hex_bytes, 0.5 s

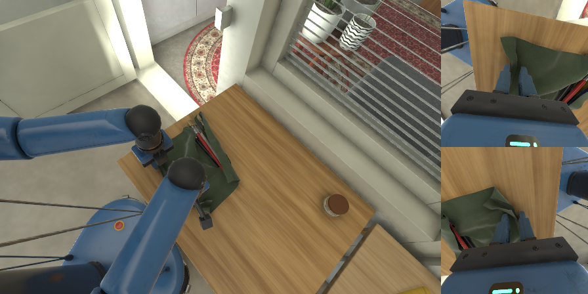R -26 647 140, 0 100 0, -76 0 -65, 22. L -128 647 255, 0 100 0, 76 0 65, 22. Base. Camera 679, 9 90 43, 100 -9 0

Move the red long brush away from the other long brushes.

7436C763C80280583AC418919156367F97A0800BA8800800800
